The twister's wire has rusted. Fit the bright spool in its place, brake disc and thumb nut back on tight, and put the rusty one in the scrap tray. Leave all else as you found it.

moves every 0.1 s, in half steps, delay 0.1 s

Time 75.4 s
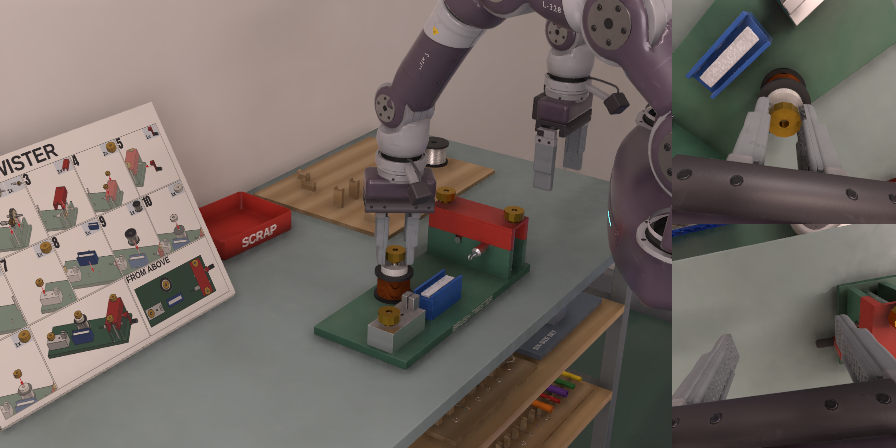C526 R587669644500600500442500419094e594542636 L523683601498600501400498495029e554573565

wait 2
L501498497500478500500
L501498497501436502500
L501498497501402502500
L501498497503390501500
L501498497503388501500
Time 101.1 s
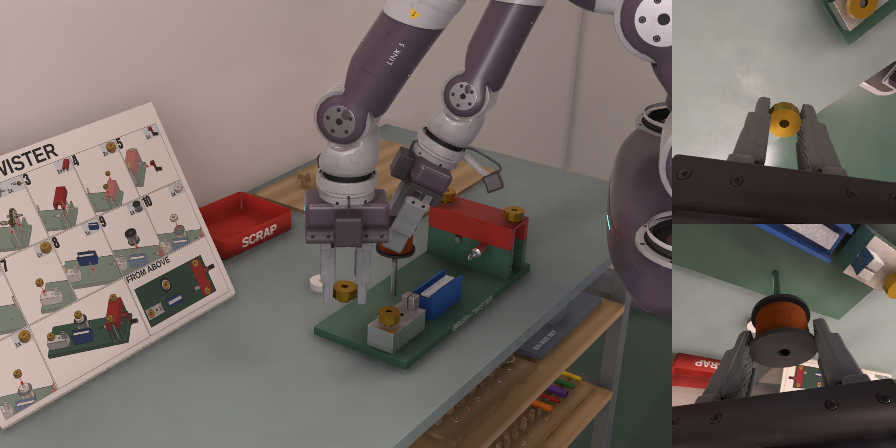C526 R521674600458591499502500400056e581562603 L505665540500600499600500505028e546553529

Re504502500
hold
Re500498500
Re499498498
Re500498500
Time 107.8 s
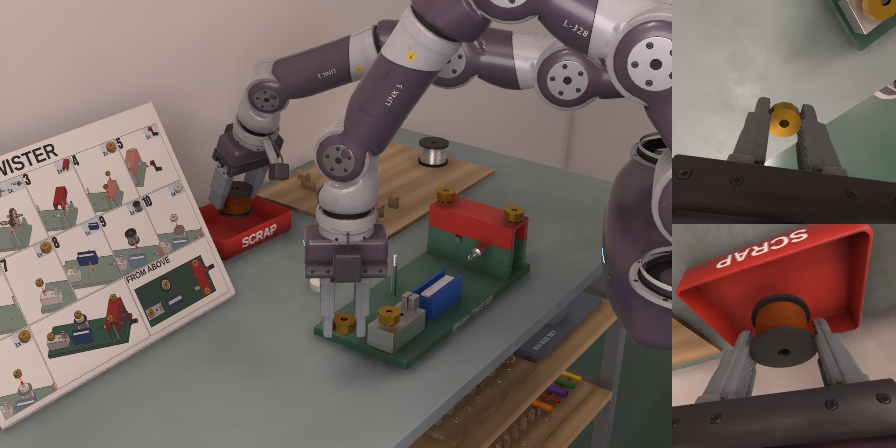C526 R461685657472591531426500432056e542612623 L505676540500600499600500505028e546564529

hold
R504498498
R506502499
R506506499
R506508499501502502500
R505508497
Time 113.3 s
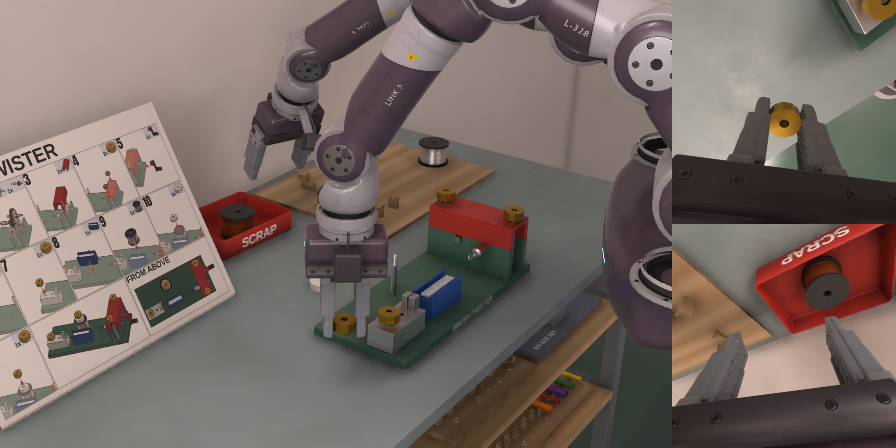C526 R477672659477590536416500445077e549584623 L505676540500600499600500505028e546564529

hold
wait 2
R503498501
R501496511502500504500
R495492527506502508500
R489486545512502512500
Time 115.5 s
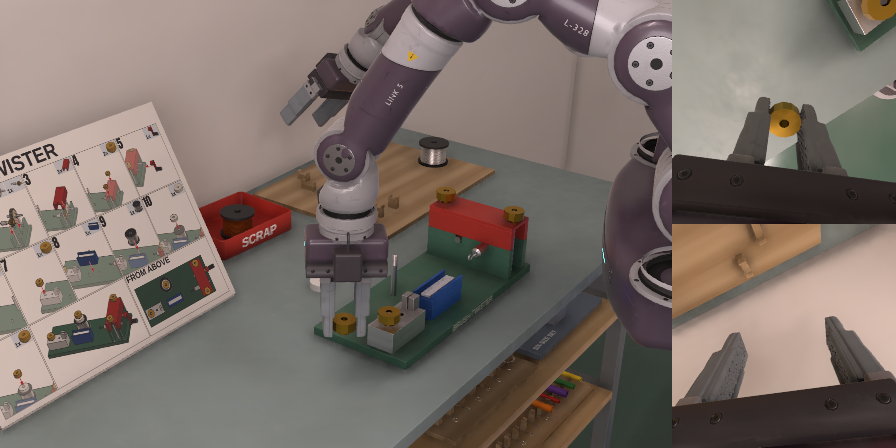C526 R490671711441578521437472428077e565588656 L505676540500600499600500505028e546564529

R656532560483514460500
R656526555484520459500
R649520550488522461500
R636512543493520463500
R617506534496518469500
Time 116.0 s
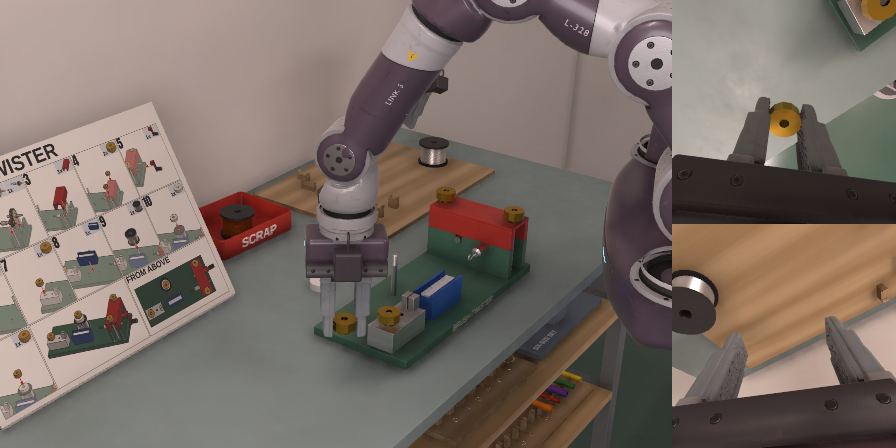C526 R530678726473595515420486442077e578588667 L505676540500600499600500505028e546564529

R593500526499516474500
R563498516499512480500
R535496508
R513496500500502496500
hold
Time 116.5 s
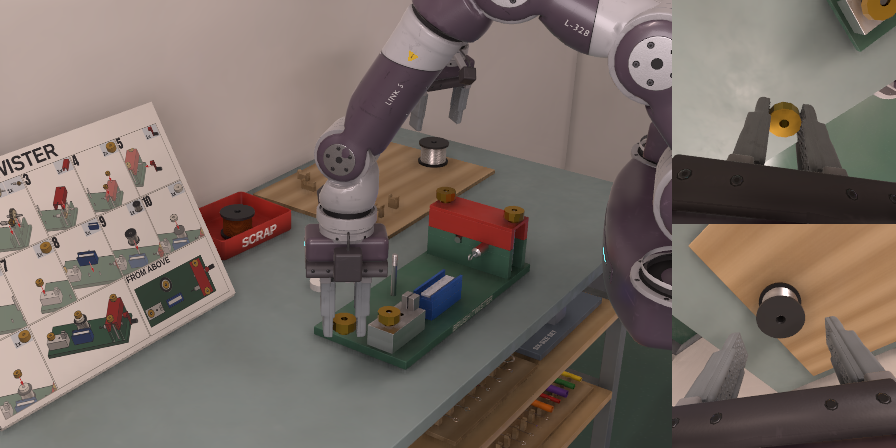C526 R548679732491598515413500450077e583588670 L505676540500600499600500505028e546564529

hold
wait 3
R500498496
hold
R501496497
hold
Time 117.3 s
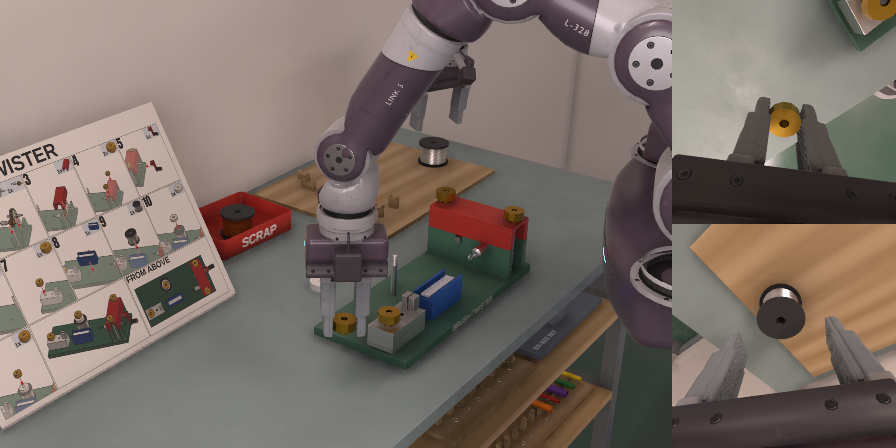C526 R548679731492599515413500451077e583588670 L505676540500600499600500505028e546564529

R502496499500500500494
R502502499
R501510502
R500520504497502499500
R499530507495502498500
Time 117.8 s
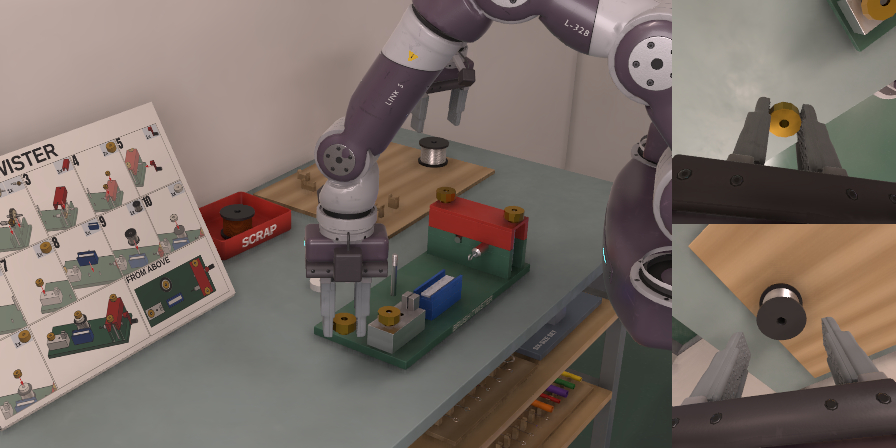C526 R548681732492599515413500451071e583589670 L505676540500600499600500505028e546564529

R499534507
R498534505
R499534503500500500500
R502534499
R502528499
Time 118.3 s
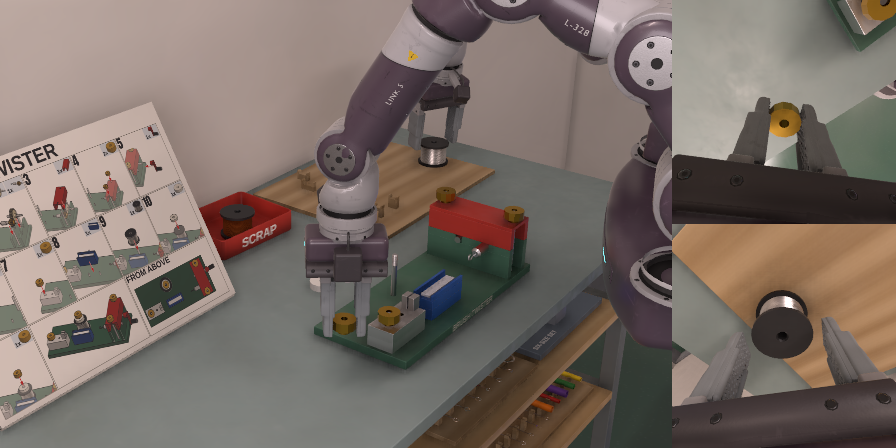C526 R547691734493599512413500451071e582600673 L505676540500600499600500505028e546564529

R502518499
R501508497
hold
hold
R502498499500500500479
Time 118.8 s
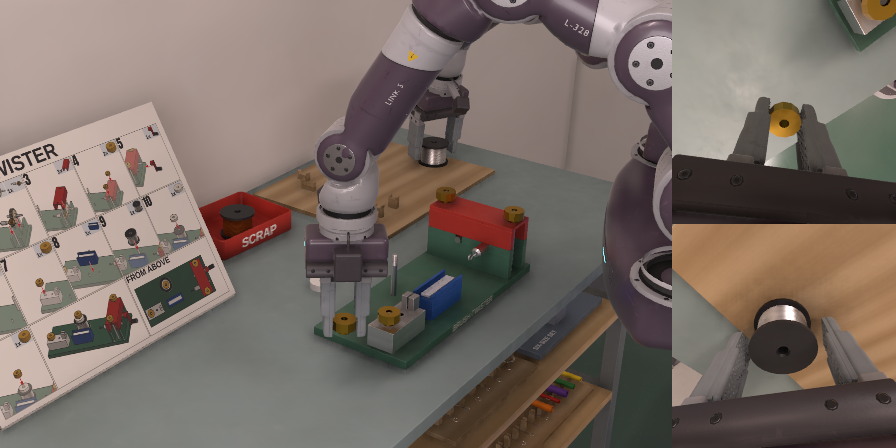C526 R547694734493599512413500451071e581604674 L505676540500600499600500505028e546564529

hold
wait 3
R503496496500500500494
hold
hold
hold
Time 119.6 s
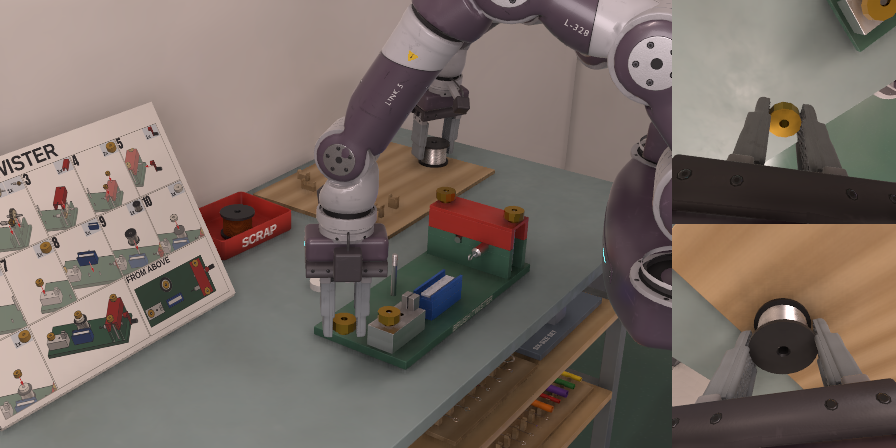C526 R547694734493599512413500451055e581604674 L505676540500600499600500505028e546564529

hold
R501482497501500502490
R502464499
R502442499
R502430495
R500430482500498500500
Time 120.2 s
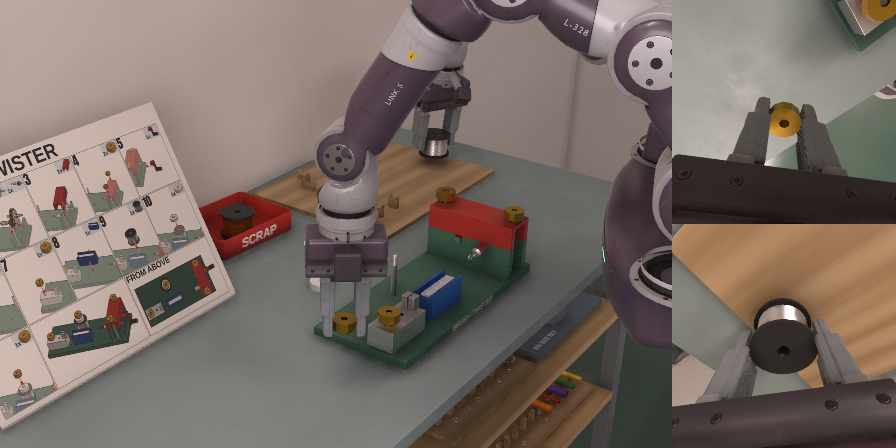C526 R548688734492599512413499451055e582599673 L505676541500600499600500505028e546564529

R497440466499494498500
R496452451499492498500
R495458440500492500500
R494458434500490500500
R494458432499490498500
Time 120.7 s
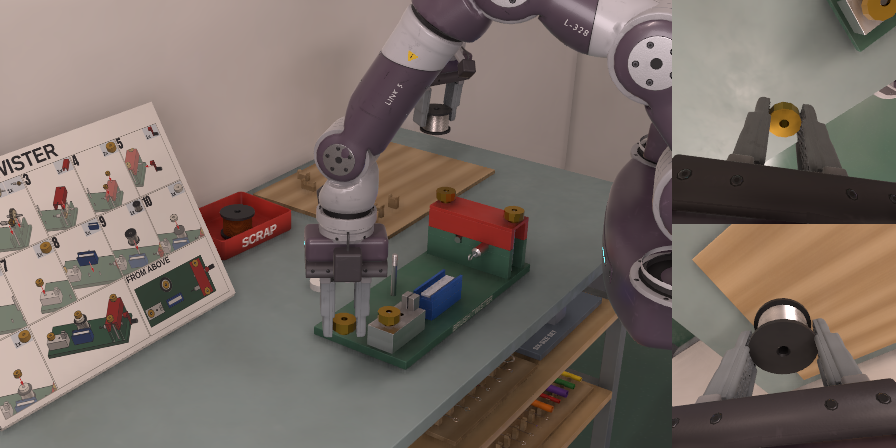C526 R546675725492599512415500447055e582582667 L505676540500600499600500505028e546564529

R494460432499490498500
R493464435498490501500
R492472433498488501500
R489480432500486500500
R487486428500484500500
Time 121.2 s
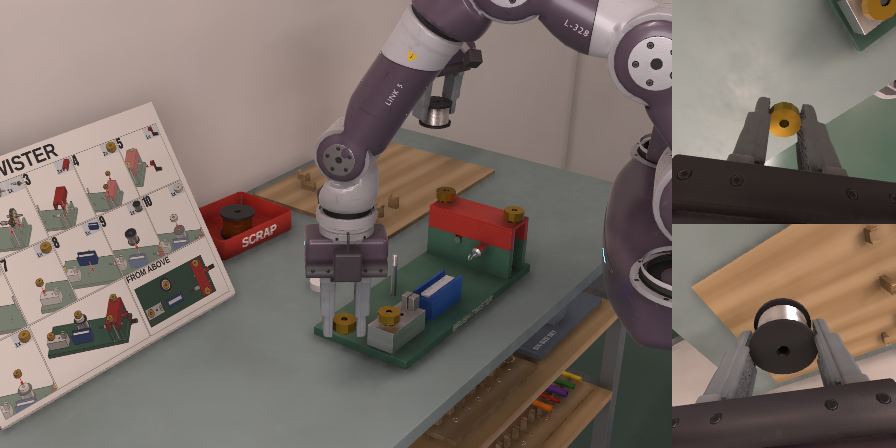C526 R544666707491599511421500439055e583567656 L505676540500600499600500505028e546564529

R486488425497484499500
R486488425497484499500
R487490427500484500500
R486490425500484500500
R483490424500484500500
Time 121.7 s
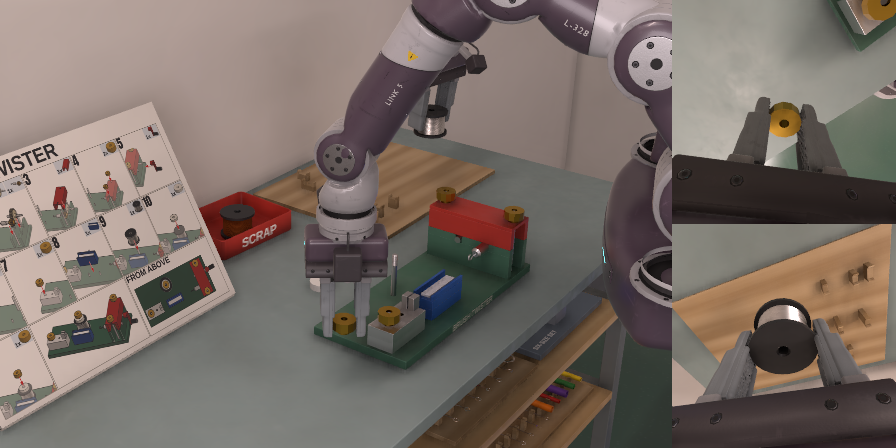C526 R540664688490599510431500428055e582559645 L505676540500600499600500505028e546564529

R484490426498484501500
R485492427498484501500
R486492429500484500500
R486490429500484500500
R485490427498484501500
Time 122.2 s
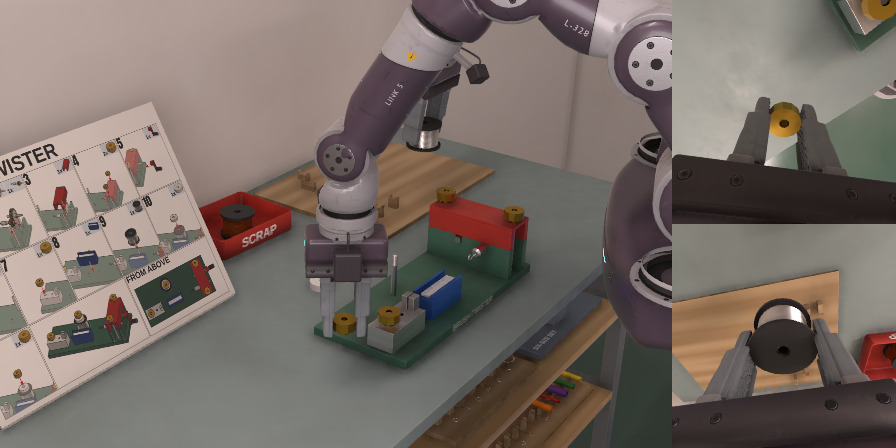C526 R536662669489599509442501419055e581554635 L505676540500600499600500505028e546564529

R485490427497484499500
R487492427499482498500
R487494426500480500500
R487496426498478501500
R486496429498478501500
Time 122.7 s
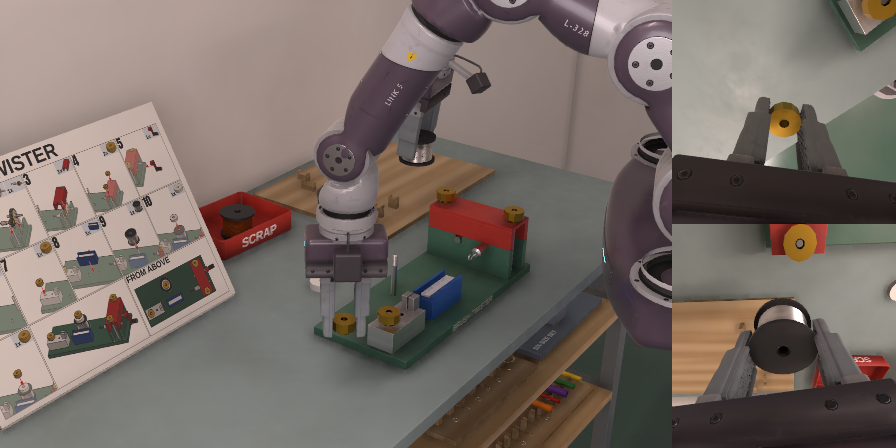C526 R532661648488599507458501409055e580551623 L505676540500600499600500505028e546564529

R487496428498478501500
R487496426500480500500
R487496427500480500500
R488498426498478501500
R489498427498478501500
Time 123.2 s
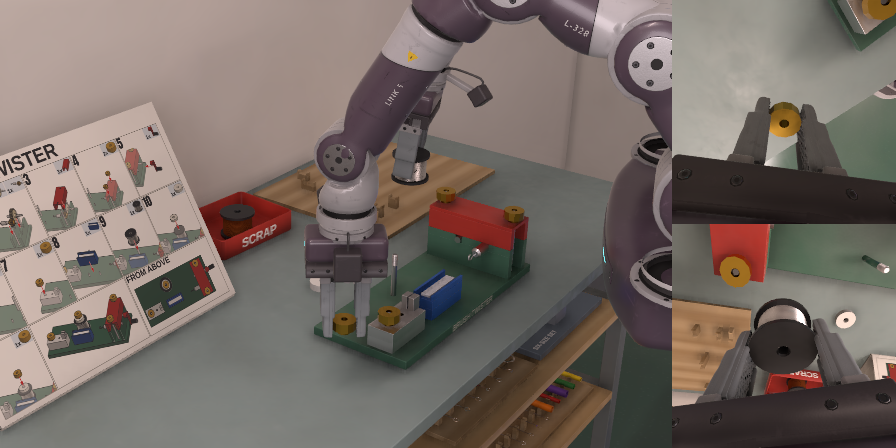C526 R528660631487599505474501403055e579550616 L505676540500600499600500505028e546564529

R487498428498478501500
R487502428500480500500
R487508428499480498500
R488514430497480499500
R488520435498482501500
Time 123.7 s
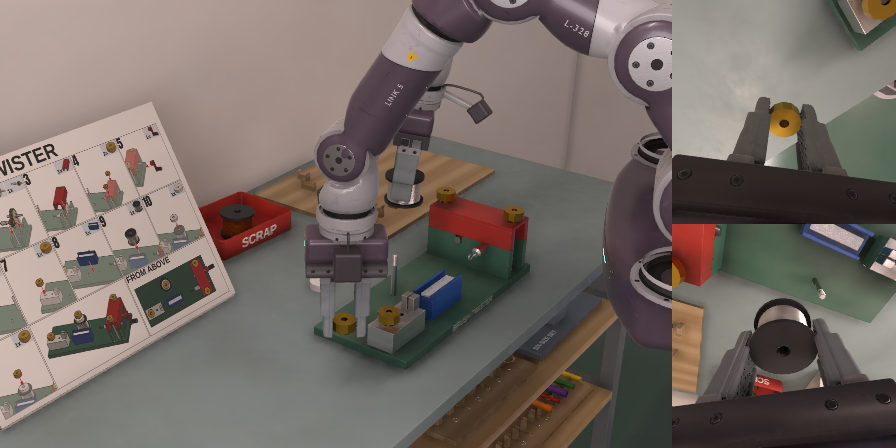C526 R525662611487599502493501400055e576551607 L505676540500600499600500505028e546564529

R492534451498488501500
R494544470498492501500
R496540487
R500528496
R502514499
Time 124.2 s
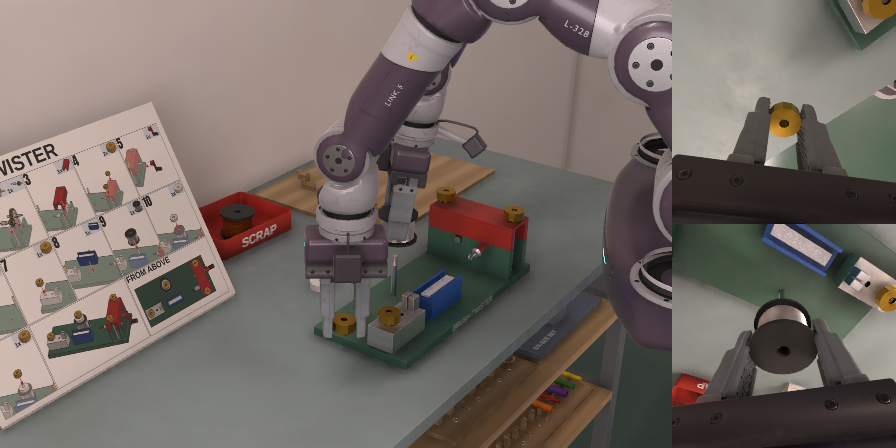C526 R522671600487599500504500400055e569556602 L505676540500600499600500505028e546564529

hold
hold
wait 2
R503498501
R504498503
hold
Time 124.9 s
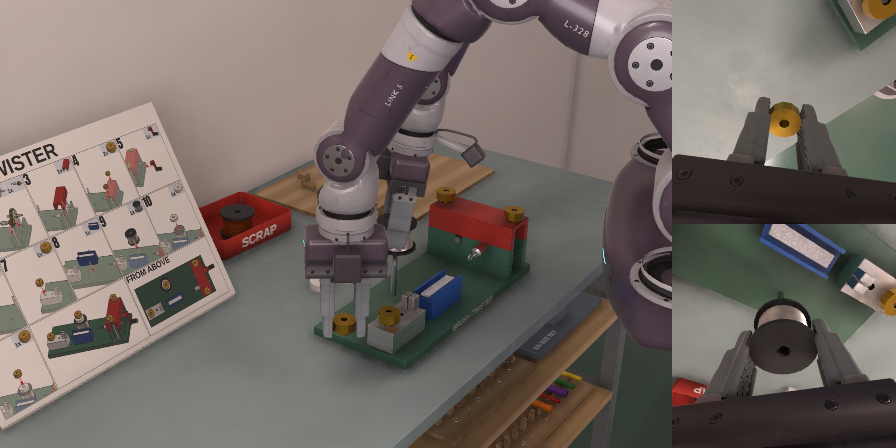C526 R522673600487599500504500400055e568558602 L505676540500600499600500505028e546564529

hold
hold
R502500499
R502506499
R503508501
R503506501
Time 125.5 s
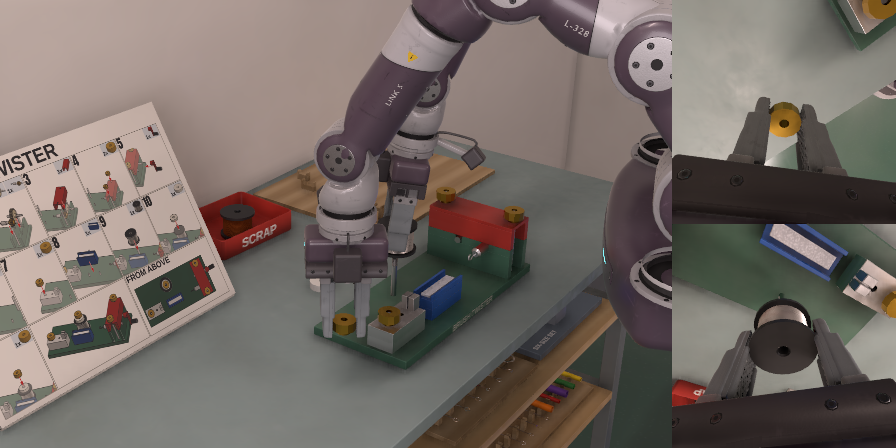C526 R522675600487599500504500400055e567558602 L505676540500600499600500505028e546564529

R503504501
R502504499
R502504499
R502504499
R500504500
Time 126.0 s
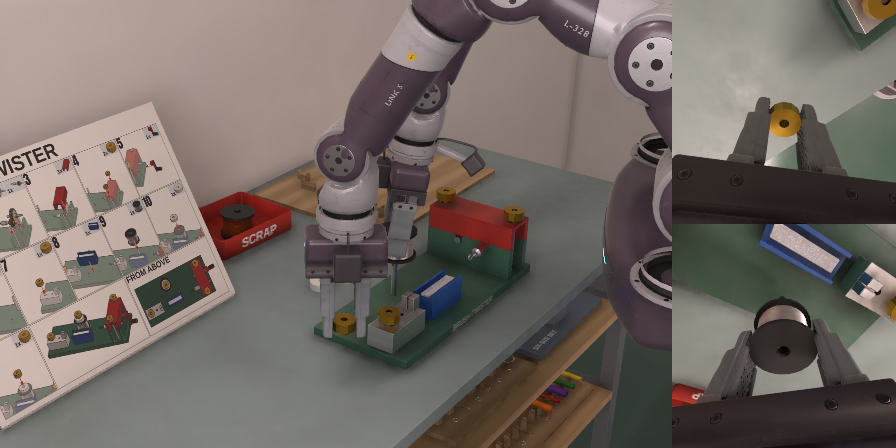C526 R522677600487599500504500400055e566560602 L505676540500600499600500505028e546564529

R502506499
R502506499
R502506499
R502506499
R503508501
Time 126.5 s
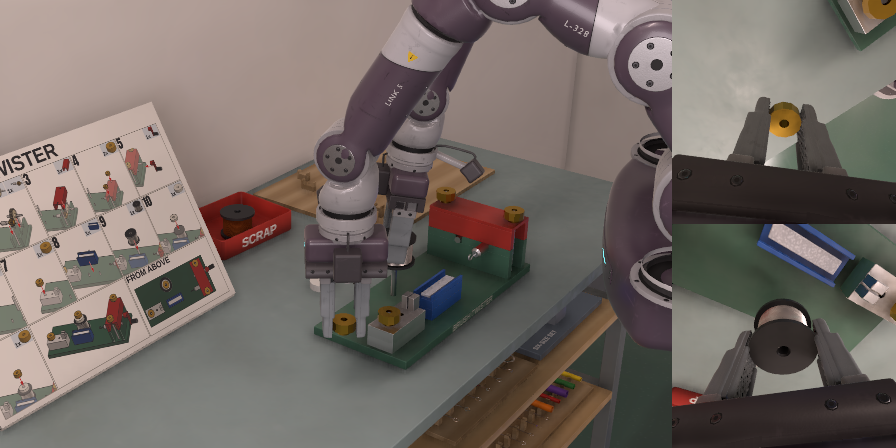C526 R522679600487599500504500400055e564561602 L505676540500600499600500505028e546564529

R503510501
R504510500
R504508498
R504508498
R504508500
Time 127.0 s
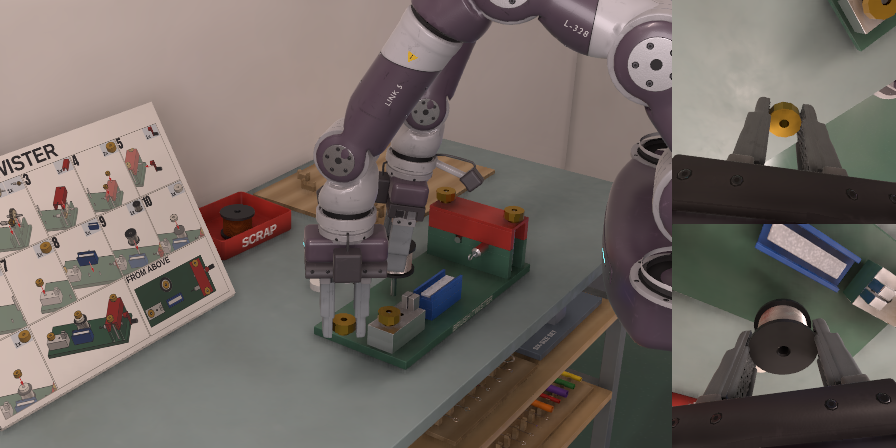C526 R522683600486599500503500400055e562563602 L505676540500600499600500505028e546564529

R503508501
R503508501
R502508499
R504508498
R504508498
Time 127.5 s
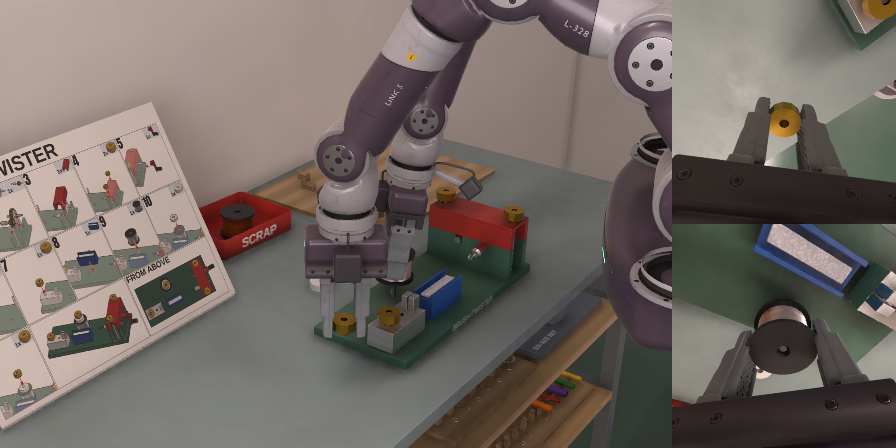C526 R522686600487599500504500400055e560566602 L505676540500600499600500505028e546564529

R504508500
R504510498
R504510498
R504508500
R504508500
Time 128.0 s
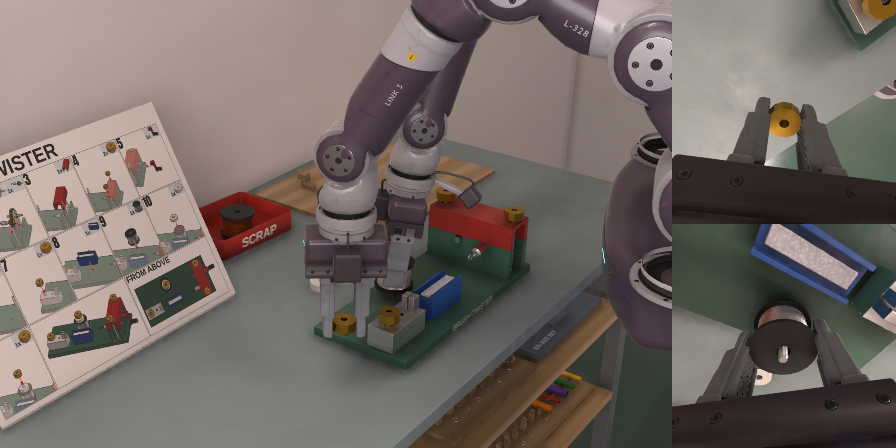C526 R522689600486599500503500400055e559568602 L505676540500600499600500505028e546564529

R504508498
R504508498
R504506500
R504506500
R504504500
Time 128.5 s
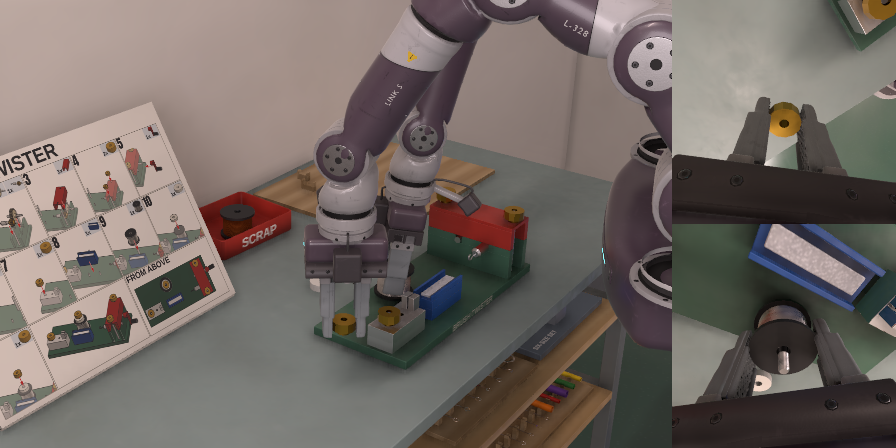C526 R522692600486599499504500400055e557570602 L505676540500600499600500505028e546564529

R504504500
R504504500
R504504500
R503496501
hold
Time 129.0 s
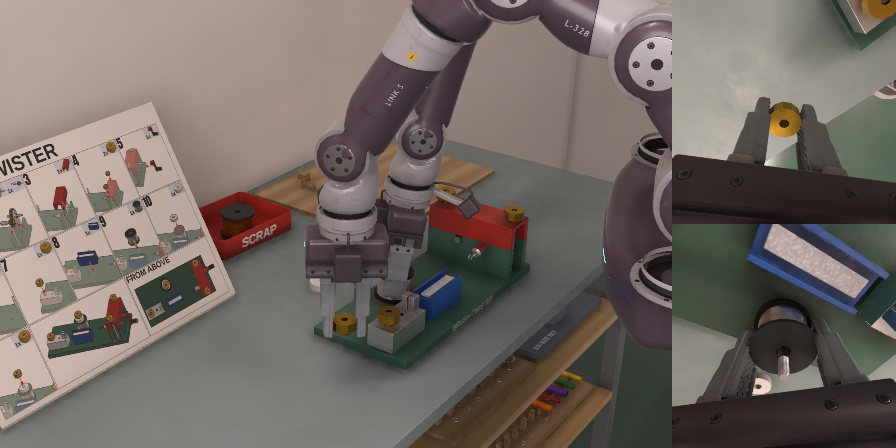C526 R522693600487599499504500400055e556571602 L505676540500600499600500505028e546564529

hold
hold
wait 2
R504498498500500500515
hold
hold
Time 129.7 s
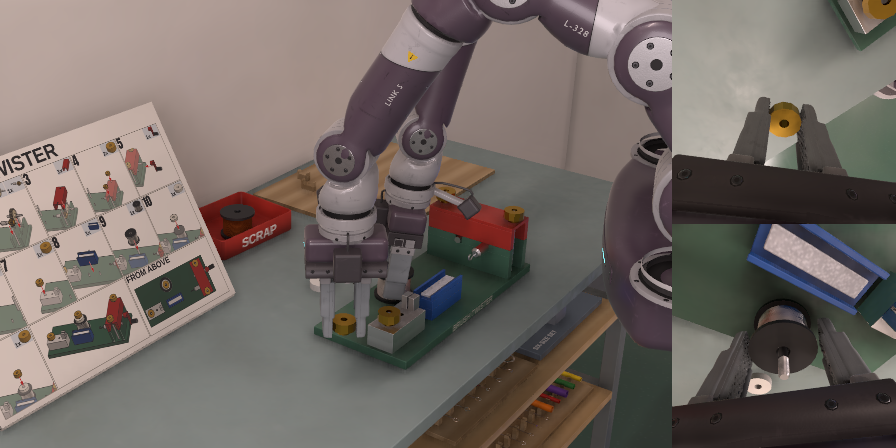C526 R522693600487599500504500400070e556571602 L505676540500600499600500505028e546564529

hold
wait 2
R503486501
R503472501502500499500
R503456501501500497500
R503446501500502496500
